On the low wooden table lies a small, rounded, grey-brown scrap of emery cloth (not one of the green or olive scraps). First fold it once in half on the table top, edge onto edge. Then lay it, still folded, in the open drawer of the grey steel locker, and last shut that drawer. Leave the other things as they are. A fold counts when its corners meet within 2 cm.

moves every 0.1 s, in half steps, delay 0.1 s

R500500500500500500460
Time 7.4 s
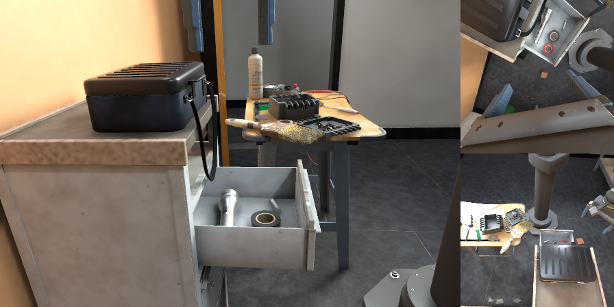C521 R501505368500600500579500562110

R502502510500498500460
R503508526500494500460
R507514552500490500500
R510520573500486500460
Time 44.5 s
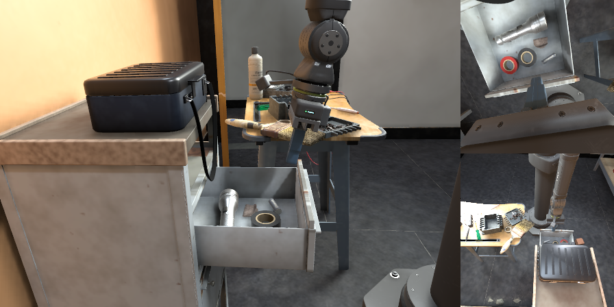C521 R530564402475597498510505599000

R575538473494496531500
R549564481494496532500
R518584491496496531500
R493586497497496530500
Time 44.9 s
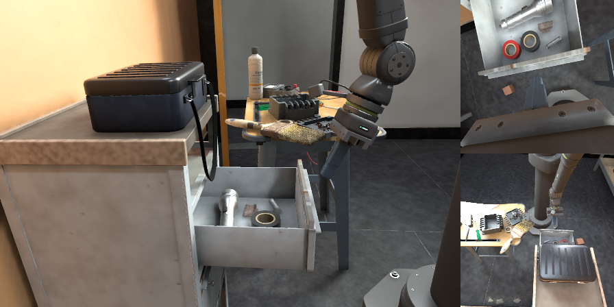C521 R546574397453588493505511599000

R473564501499496526500
R464536505500498520500
R467510504500500513500
hold
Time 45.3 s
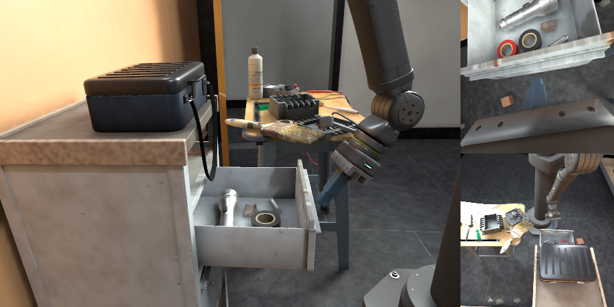C521 R541585397440579491502512599000

hold
R500500500
hold
R496500503
R493500506
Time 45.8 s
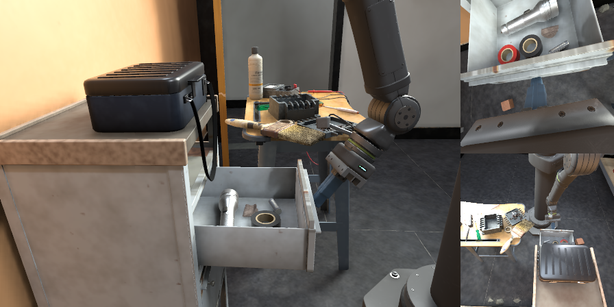C521 R539585397438578492501512599000

R490500506
R489500506
R482500505
R476500504
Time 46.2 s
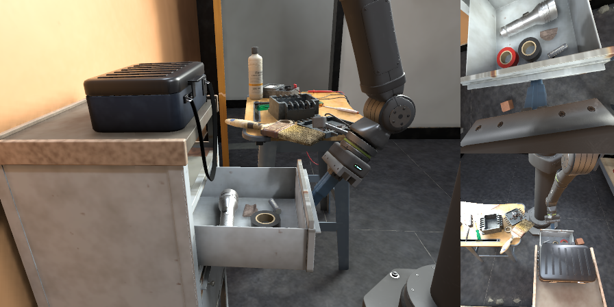C521 R537585398438578491501512599000

R462500506
R453498506
R444498507
R437498508
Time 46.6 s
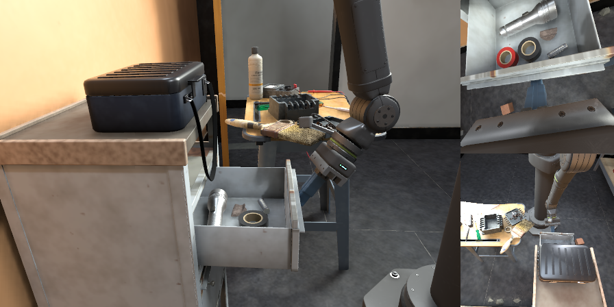C521 R530585399438578491501512599000

R432498508
R432498508
R432498508
R434498509
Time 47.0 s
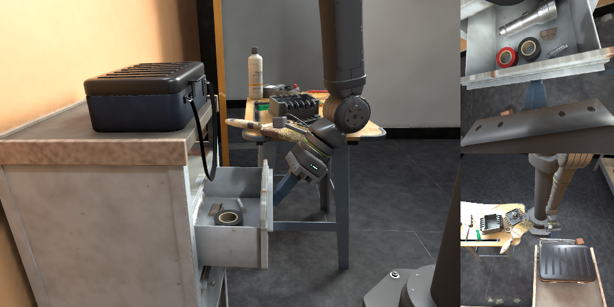C521 R516585401438578491501512599000

R434498509
R434498509
R432498508
R437498508
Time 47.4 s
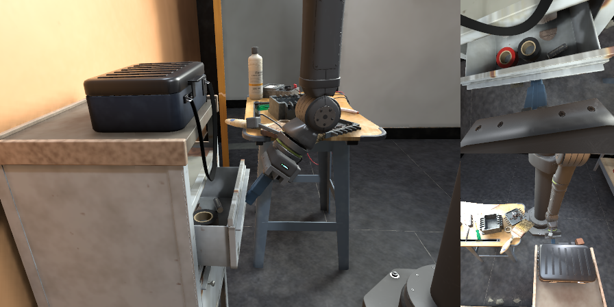C521 R503585402438578491501512599000

R442498506
R448498507
R460498505
R470498503
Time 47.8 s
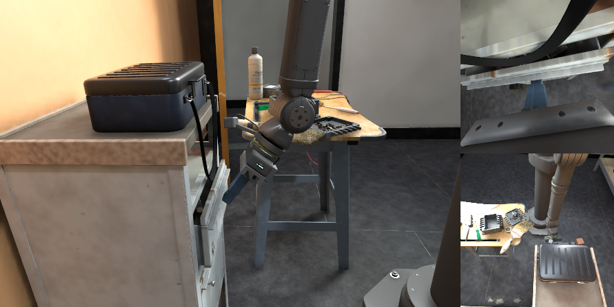C521 R491585404438578491501512599000

R481500502
hold
hold
hold
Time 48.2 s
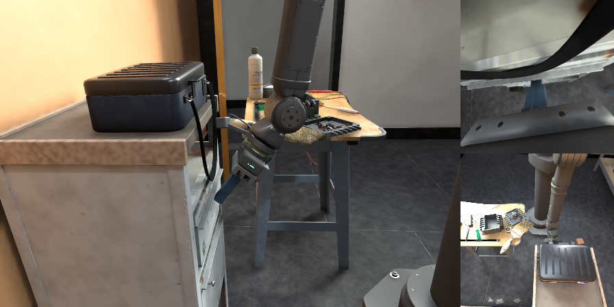C521 R489585404438578491501512599000

hold
R496500500
R494500499
R491500500
R493500501
R493500501
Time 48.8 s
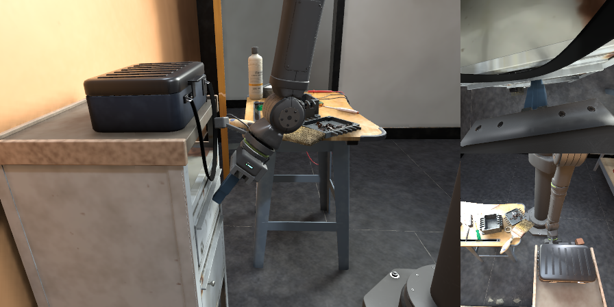C521 R488585404438578492502512599000

R491500500
R488500501
R500500500
hold
